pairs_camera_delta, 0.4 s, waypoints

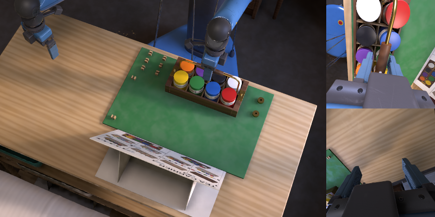R -409 -214 1633, 0 43 90, -76 -59 28, 94. L 163 -128 1688, -6 55 83, -39 76 -52, 36. Base. Camera 1614, 0 -43 -90

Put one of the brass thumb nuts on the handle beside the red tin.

R: position x=+0 y=+0 z=+0 | L: position x=+11 y=-11 z=-39 rotation rx=+0.3 ry=-0.2 rz=+0.1 | base forward=+0 left=+0 turn_left=+0.0
